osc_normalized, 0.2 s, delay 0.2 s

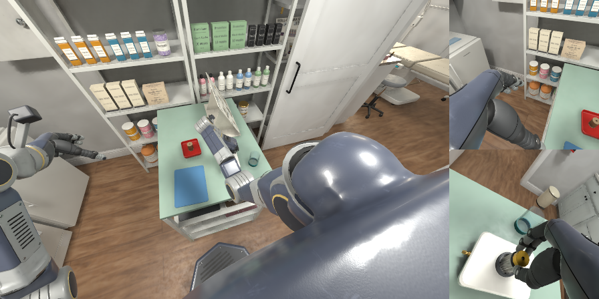R 484 -361 106, 1 0 -100, -57 -82 0, 20, tips 14 28 124, 24 63 125, 6 64 125, -10 43 56, -22 42 51. L 560 114 411, 24 -54 -81, -93 -35 -4, 96, tips 15 12 123, 21 -106 124, 4 -106 125, -13 -107 122, -28 -104 102. Base. Head -36 52. Camera 95 -44 760, 50 -37 -79, -59 -81 0

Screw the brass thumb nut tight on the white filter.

[-0.002, 0.000, 0.001, 0.000, 0.000, 0.000, 0.89, 0.006, -0.001, 0.000, 0.000, 0.000, 0.000, 0.000, 0.000, 0.000, 0.000, 0.000, 0.000, 0.000, 0.000, 0.000, -0.003, -0.002, 0.002, 0.000, 0.000, 0.000, -1.00, 0.000, 0.000, 0.000, 0.000, 0.000, 0.000, 0.000, 0.000, 0.000, 0.000, 0.000, 0.000, 0.000, 0.000, 0.000, 0.000, 0.000, 0.000, 0.000, 0.000]
